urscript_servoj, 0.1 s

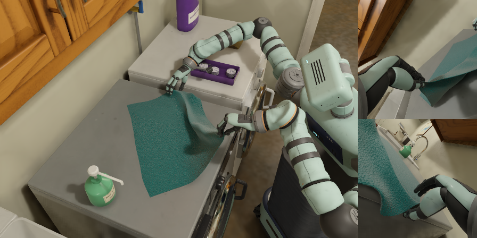R joints 115 126 -99 108 153 -28 -42, 565 -453 16, 41 18 -89, 82 35 45, 46, tips 13 9 105, 18 67 105, 4 68 105. L joints 124 49 -56 116 83 -92 95, 554 -58 160, 40 -25 -88, -75 47 -47, 0, tips 12 -35 105, 17 -42 105, 5 -41 106. Torso joints 54. Camera 893 501 892, -23 -65 -72, -93 36 -3
servoj([1.9992, 2.1916, -1.7306, 1.8899, 2.6754, -0.4821, -0.7359]) # right
rq_move(111) # right
set_thumb([0.013, 0.009, 0.105]) # right
set_index([0.018, 0.067, 0.105]) # right
set_middle([0.004, 0.068, 0.105]) # right
servoj([2.1565, 0.8608, -0.9752, 2.0270, 1.4440, -1.6130, 1.6525]) # left
rq_move(255) # left
set_thumb([0.012, -0.035, 0.105]) # left
set_index([0.017, -0.042, 0.105]) # left
set_middle([0.005, -0.041, 0.106]) # left
set_torso([0.054])

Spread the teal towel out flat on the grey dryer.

servoj([1.9886, 2.1940, -1.7031, 1.8901, 2.6628, -0.4954, -0.7045]) # right
rq_move(135) # right
set_thumb([0.013, 0.013, 0.105]) # right
set_index([0.018, 0.062, 0.105]) # right
set_middle([0.004, 0.063, 0.105]) # right
servoj([2.1570, 0.8609, -0.9755, 2.0266, 1.4448, -1.6138, 1.6522]) # left
set_thumb([0.015, -0.056, 0.096]) # left
set_index([0.016, -0.027, 0.098]) # left
set_middle([0.004, -0.033, 0.102]) # left
